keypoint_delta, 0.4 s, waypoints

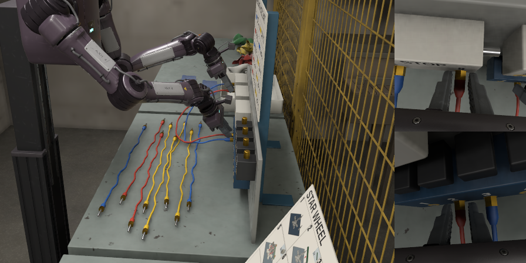R 130 695 1524, 56 79 25, -7 34 -94, 20. L 143 570 1672, 53 85 -4, -8 0 -100, 20. Base. Camera 771, 1 42 91, 100 -2 0

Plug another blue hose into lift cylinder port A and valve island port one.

R466445485510507468495504469 L499500500501499504500499495 B500500500
